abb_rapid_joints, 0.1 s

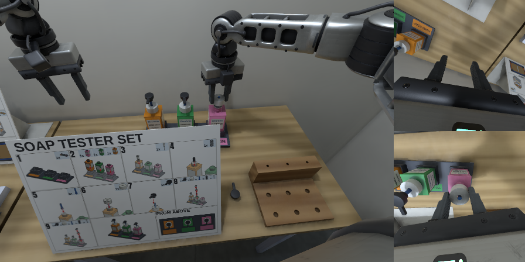R joints 90 38 -98 76 -88 82 -141, 535 -228 171, 0 0 -100, -2 -100 0, 38. L joints 96 27 -93 67 -85 92 39, 556 168 252, 0 0 -100, 2 100 0, 50. Torso joints 485. Base. Head -17 49. Camera 115 -23 536, 63 -20 -75, -30 -96 0
T_ROB_R: MoveAbsJ [90.0,37.9,-97.6,76.2,-88.2,82.3,-140.6], vmax, fine, tool0;
T_ROB_R: g_MoveTo 38.1;
T_ROB_L: MoveAbsJ [96.2,26.9,-92.6,67.2,-85.0,92.3,39.3], vmax, fine, tool0;
T_ROB_L: g_MoveTo 50.1;
Set_torso [485.3];
Set_base [0.0,0.0,0.0];
Set_head [-17.2,48.7];

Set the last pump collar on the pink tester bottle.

T_ROB_R: MoveAbsJ [89.5,37.9,-97.7,76.4,-88.4,81.9,-140.4], vmax, fine, tool0;
T_ROB_R: g_MoveTo 28.1;
